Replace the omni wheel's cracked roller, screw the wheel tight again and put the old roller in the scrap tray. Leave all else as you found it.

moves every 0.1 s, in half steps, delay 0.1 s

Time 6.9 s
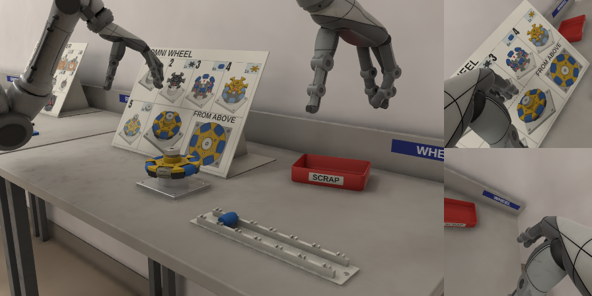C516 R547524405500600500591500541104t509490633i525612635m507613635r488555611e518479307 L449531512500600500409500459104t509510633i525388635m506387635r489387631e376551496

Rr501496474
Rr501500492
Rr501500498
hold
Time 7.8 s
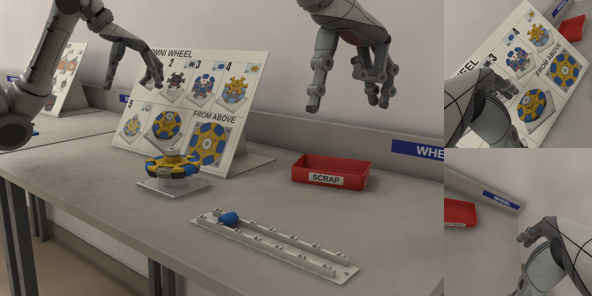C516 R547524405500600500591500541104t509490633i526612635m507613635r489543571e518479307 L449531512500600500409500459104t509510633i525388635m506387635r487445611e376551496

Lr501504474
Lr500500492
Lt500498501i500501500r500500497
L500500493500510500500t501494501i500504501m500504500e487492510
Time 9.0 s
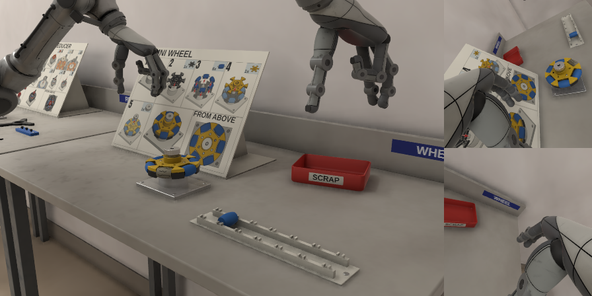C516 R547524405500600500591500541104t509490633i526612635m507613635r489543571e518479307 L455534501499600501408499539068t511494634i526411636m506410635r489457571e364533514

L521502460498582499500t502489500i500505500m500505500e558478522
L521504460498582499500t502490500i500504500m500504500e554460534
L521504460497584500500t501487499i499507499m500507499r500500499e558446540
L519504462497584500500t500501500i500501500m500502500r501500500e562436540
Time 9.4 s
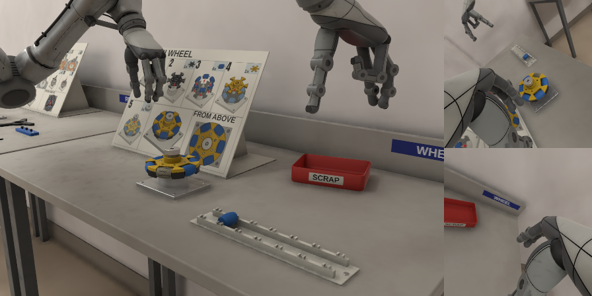C516 R547524405500600500591500541104t509490633i526612635m507613635r489543571e518479307 L460535493500600501446499584046t513481634i526419635m506418635r489457571e375525520

L521504460498584499500t500501500i500499500e569430538
L521504460498582499500t500502500r500500501e578426533
L521502460498582499500e585420528
L519502462500582500500t500499500e590414521
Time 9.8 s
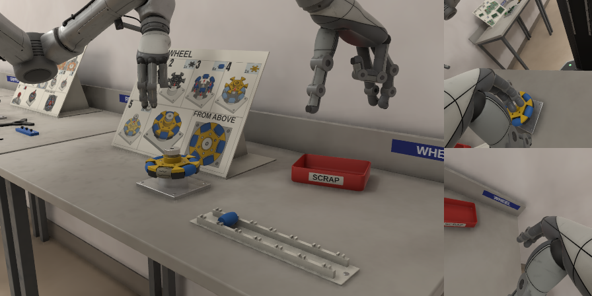C516 R547524405500600500591500541104t509490633i526612635m507613635r489543571e518478307 L464537485500600500503500600044t514480634i525419635m506420635r490457571e390510527

L519504462500582500500e594414512
L519504462498582499500e601418500
L518504461498582499500e601422490
L518502461500580500500e600424481
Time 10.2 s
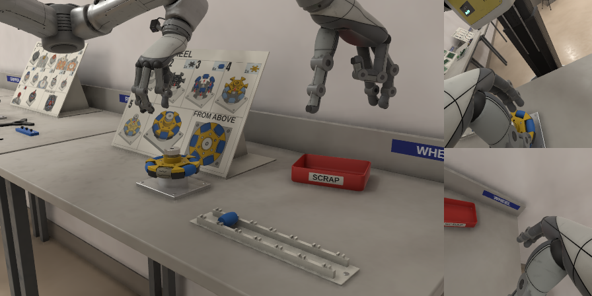C516 R547524405500600500591500541104t509490633i526612635m507613635r489543571e518478307 L468538478500600500559500581044t514479634i525419635m506420635r489457572e410493528

L519502462500580500500e603422471
L519504462500582500500e599424463
L519504462500582500500e595424455
L519504462500582500500e593418448
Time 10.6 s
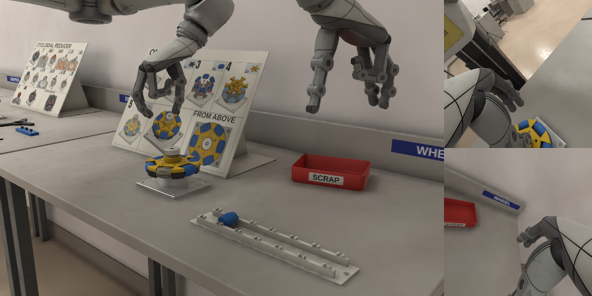C516 R547524405500600500591500541104t509490633i526612635m507613635r489543571e518478307 L472539470500600500594500533044t514479634i525419635m506420635r489457572e430477521

L519504462501580498500e588414439
L518504461501580498500e579418434
L517502462500578500500e567440436
L513502470500566500500e554460443
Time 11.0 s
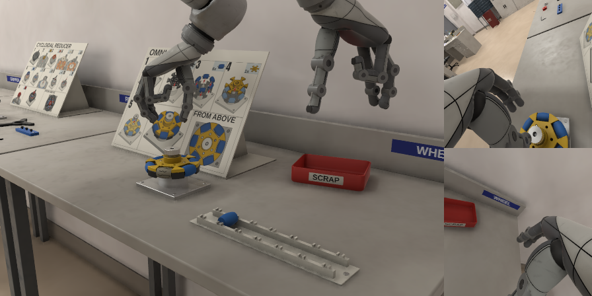C516 R548524405500600500591500541104t509490633i526612635m507613635r489543571e518478307 L477541462500600500597500475044t514479634i525419635m506420635r489457572e446460508

L510502477500550500500e537476458
L505500486501530498500e521490476
L501500496500514497500e506498492
hold
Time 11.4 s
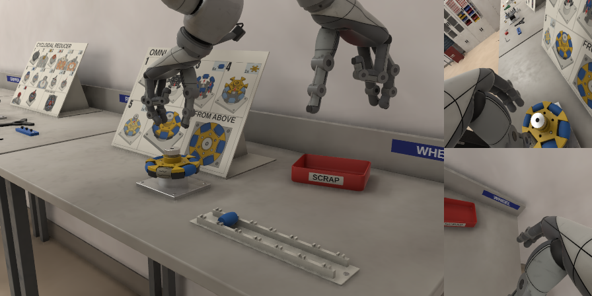C516 R547524405500600500591500541104t509490633i526612635m507613635r489543571e518478307 L479541457500600500584501446044t514479634i525419635m506420635r489457572e450457502

hold
L497498500500498500500
hold
L497504500t500499500i500501500
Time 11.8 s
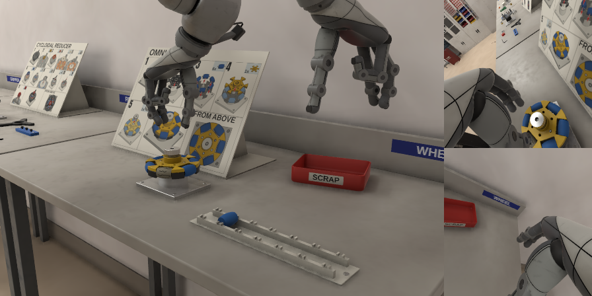C516 R547524405500600500591500541104t509490633i526612635m507613635r489543571e518479307 L479541458500600500584500446044t514479634i525419635m506420635r489457572e450456502

L494518508t500494500i500503500m500503500r500500499
L491534515t500499500i500501500m500501500r500500499
L490542520r500500499
L491542518m500499500r500500501
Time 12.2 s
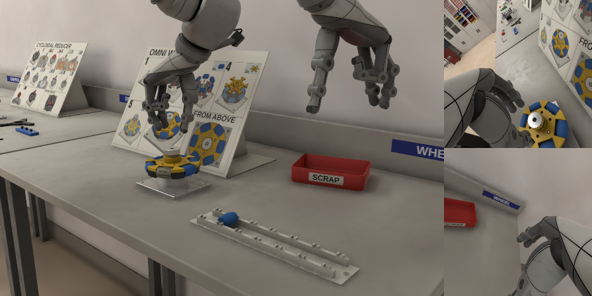C516 R548524405500600500591500541104t509490633i526612635m507613635r489543571e518479307 L478546459500600500584500446039t514477634i525421635m506421635r489457571e449461504

L494538511r500500501
L496532505
L497528500
L497524500t500499500i500502500m500502500
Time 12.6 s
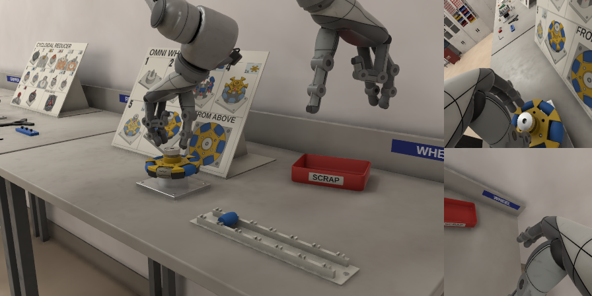C516 R547524405500600500591500541104t509490633i526612635m507613635r489543571e518479307 L478554462500600500584500446041t514478634i525421635m506421635r489457572e449466504

L497516500t501495500i500505500m500506500
Lt501492500i500509500m500509500
L497500500t502490500i500507500m500505500
Lt500497500i500505500m500505500
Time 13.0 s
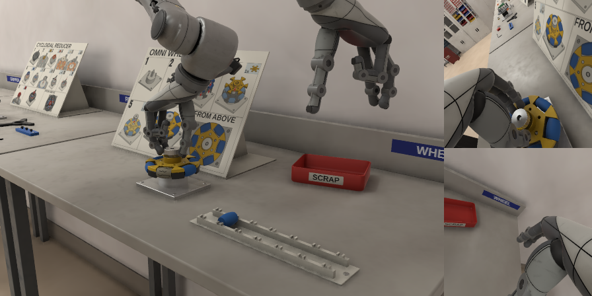C516 R548524405500600500591500541104t509490633i526612635m507613635r489543571e518479307 L478557462500600500584500446029t515472634i526427635m506428635r489457572e450468504

Lt500501500i500501500m500501500
Lt502480494i498511497m500511496r500500498
L497498500500498500500t505460483i497521493m499519491r500500497
L498498499500490500500t507450473i496527489m499525487r500500497
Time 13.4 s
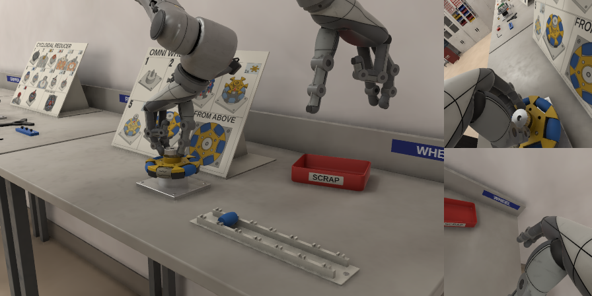C516 R547524405500600500591500541104t509490633i526612635m507613635r489543571e518479307 L478557462500600500584500446023t515470634i525430635m506430635r489457570e449468504

L497498500500478500500t507452474r500500497
L497498500500464500500t507451473i496528488m499526487r500500497e499498502
L499498502500454500500t507452474i498527489m496525488r500500497
L499498502500448500500t506456478i500525490m499522489r500500497
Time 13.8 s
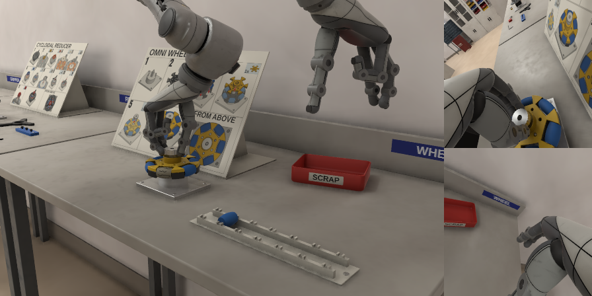C516 R547524405500600500591500541104t509490633i526612635m507613635r489543571e518478307 L477557461500600500594500466021t515469634i523429635m505434634r489456566e449467505

L499498504500448500500t504460482i500523492m500516493r500499497
L501498508500448500500t503467487i495517494m495514494r500499497
L500498507498442499500t502475491i496513496m497510496r500499497
L498498506500424497500t501481495i497511497m500506498e468502531
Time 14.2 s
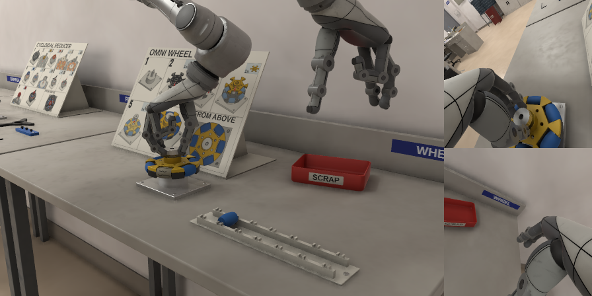C516 R548524405500600500591500541104t509490633i526612635m507613635r489543571e518479307 L478557461500600500600500504021t515469634i527430636m506433634r489455562e445469508

L498498506501408498500t501485496i498510498m501504499r500499498
L496498505500400500500t501484495i498511497r500498499e447502545
L496500505498398499500t501482495m500505498
L495500506498398499500t502479493i497512496m500507497e431492547
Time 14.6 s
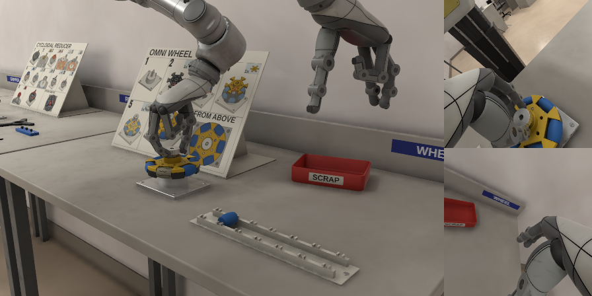C516 R548524405500600500591500541104t509490633i526612635m507613635r489543571e518478307 L478557461500600501575499566022t515470634i527430636m507433635r489454560e435468517

L494498505498398499500t502473491i497515495m500509496e426486547
L495498504498398499500t503470489i497516495m500510496e424480543
L493500502498398499500t503467487i497518494m500512495
L492500504498400499500t503466487e436460527
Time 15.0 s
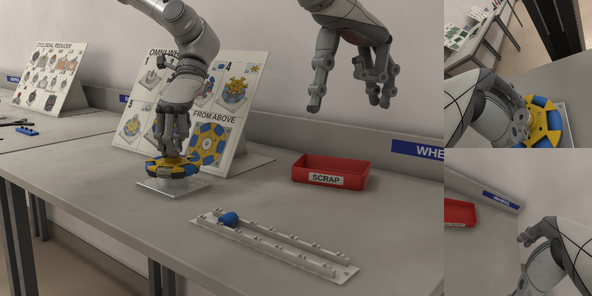C516 R548524405500600500591500541104t509490633i526612635m507613635r489543571e518478307 L478557462500600501511499599022t515469634i526430636m507433634r489453560e420464526

L493500502498404499500t503467487i497519493e452450516
L492500501498420499500t503468487
L491498498498438499500t503471489i497518494m499510496
L491500495498450499500t502474490i497516494m499509496e457530520
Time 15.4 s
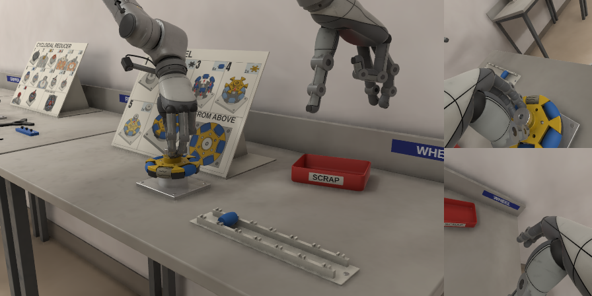C516 R547524405500600500591500541104t509490633i526612635m507613635r489543571e518478307 L478557462499600501455499589021t515469634i527429636m507433635r489453560e413454528

L490500493498448499500t502475492i497516495m500508497e433584531
L491500495498432499500t502476492i497514495m500507497e420624529
L492500494498418499500t502475491i497515495e428630518
L494498495500418497500t502475491e451612505
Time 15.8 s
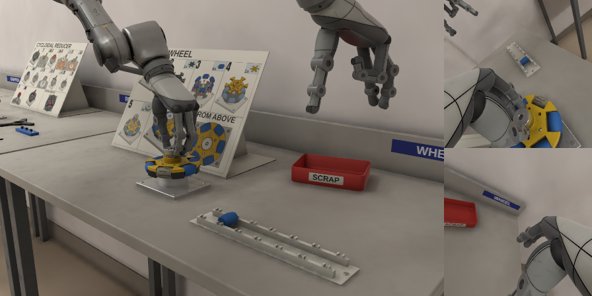C516 R547524405500600500591500541104t509490633i526612635m507613635r489543571e518479307 L478557462498600500419499559022t515469634i526429635m506433634r489453560e399475534

L495498494500430497500t502477492i498514496e474584498
L496498492500454497500t501490498i499506499m500503499e494552495
Lt500501500i500499500m500499500
L498498493500516500500
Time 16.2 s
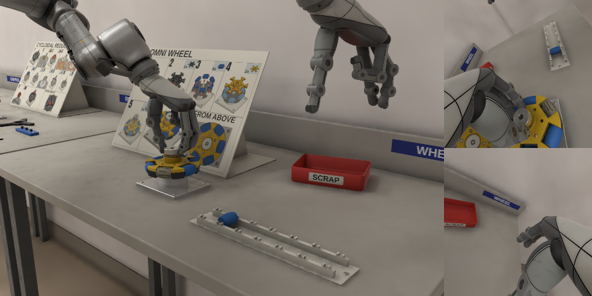C516 R547524405500600500591500541104t509490633i526612635m507613635r489543571e518479307 L478557462500600500404500528024t515470634i526428636m506432635r489453560e395486533

L498500493500548500500m500499500
L496500495500570500500t500500499i500499500
L495498496500580500500t500501500i500498500m500498500
L497496498499580502500t499505500i500494500m501494500r500501502
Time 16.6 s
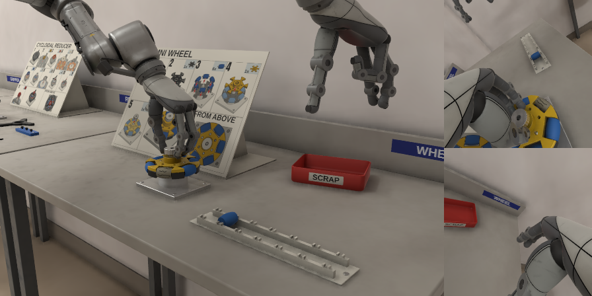C516 R547524405500600500591500541104t509490633i526612635m507613635r489543571e518479307 L477558462500600501426499567028t515472634i526427636m505429635r489453560e400473534

L500496500499568502500i500496500m501493500r500501505
L503496502500556500500m501494500r500501506e580410465
L502496501500550500500t500501500m501498500r500501506e549472479
L498496496502552501500r500501505e525526494
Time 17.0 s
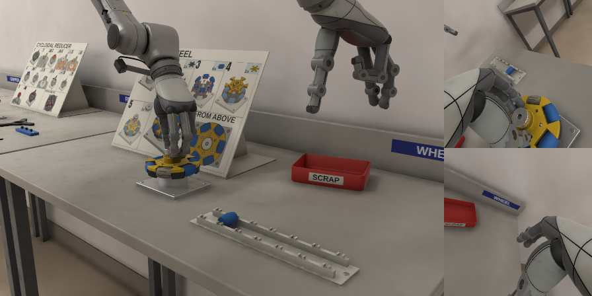C516 R548524405500600500591500541104t509490633i526612635m507613635r489543571e518478307 L478557462501600500461500592038t514476634i526423636m507422635r489455567e413455528

L494498495500566503500m500501500r500502504e521568499
L494498498500590503500
L497498498500610503500
L499496494500616503500r500500501e589542457
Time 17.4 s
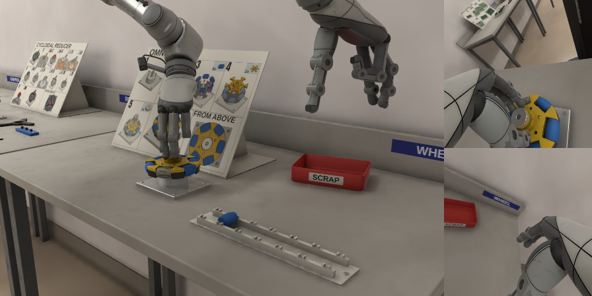C516 R547524405500600500591500541104t509490633i526612635m507613635r489543571e518478307 L478557462501600500520500598037t514476634i526423636m507423635r489457571e419467527

L499498494500616503500e595524449
L498498496502616501500
L497498498503618502500e586512440
L497498500503618502500e580504438
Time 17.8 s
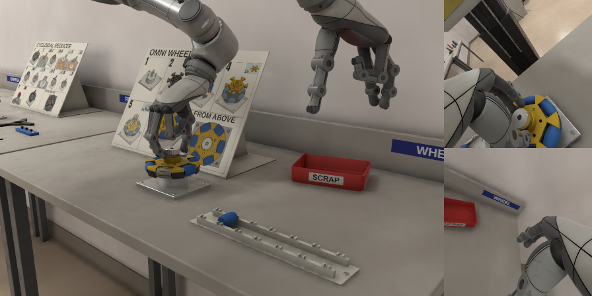C516 R548524405500600500591500541104t509490633i526612635m507613635r489543571e518478307 L478557462501600499586500551037t514476634i526423636m507423635r489457571e436471516

L497498500504616501500e572486439
L498498499504616501500
L498496499504606501500t500497500i500504500m500503500
L497498500504588501500t501494501i500506500m500505500e532498469
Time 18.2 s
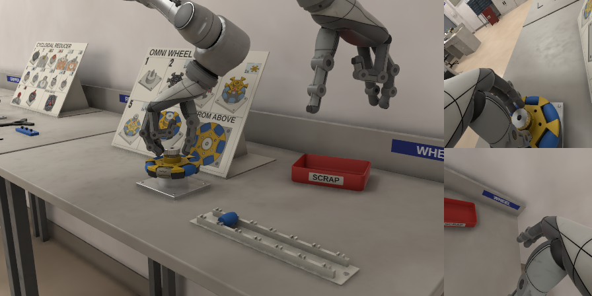C516 R548524405500600500591500541104t509490633i526612635m507613635r489543571e518478307 L478557461500600499596500473036t514476634i526424636m507423635r489457571e447469506

L497498500503562500500t501491501i500506500m500505500
L497498500503532500500t501496500i500506500m500505500
L497498500501512498500t500500499i500501500m500505500
Lt502480494i498511497m500508497r500500499
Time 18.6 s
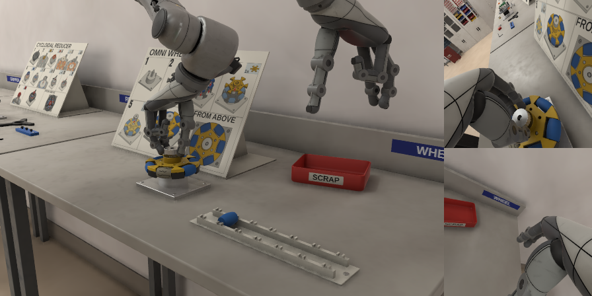C516 R547524405500600500591500541104t509490633i526612635m507613635r489543571e518479307 L478557461500600500584500446027t515471634i526428636m507429636r489457571e449468504

Lt505461484i497520493m499516492r500500497
Lt506454478i497524491m499519490
Lt504462484i497520493m499516493r500500497
Lt504465485i496518493m500514493r500500497
